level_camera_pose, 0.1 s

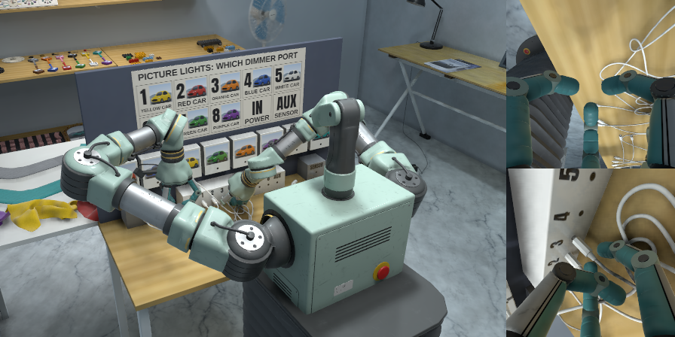R -82 886 1446, -47 76 44, 22 59 -78, 26, tips 0 28 103, 15 9 147, -15 9 147. L -206 737 1162, 0 100 -1, -65 0 76, 28, tips 0 22 133, 20 -11 132, -19 -11 133. Base. Camera 924, 0 47 88, 100 0 0
R479722611453576544522559422026t500500500i500500500m500500500 L449684540500600499435500576028t500500500i500500500m500500500 B500500500

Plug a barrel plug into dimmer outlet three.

R479722611453576544522559422015t500500499i493496499m508495500 Li499501500
